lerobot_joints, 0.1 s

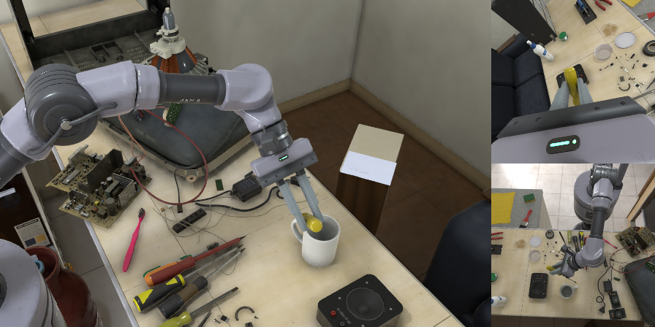R joints 8 47 61 -67 79 -89, 639 -250 235, 10 -66 -74, -95 15 -26, 21. Torso joints 280. Camera 238 -708 925, 37 64 -67, 86 -51 -1
{"j1.pos": 7.5, "j2.pos": 47.0, "j3.pos": 60.5, "j4.pos": -66.7, "j5.pos": 78.5, "j6.pos": -88.7, "grip.pos": 19, "t1.pos": 280.0}

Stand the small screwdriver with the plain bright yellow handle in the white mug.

{"j1.pos": 7.8, "j2.pos": 51.5, "j3.pos": 53.0, "j4.pos": -70.1, "j5.pos": 76.2, "j6.pos": -96.4, "grip.pos": 1, "t1.pos": 280.0}
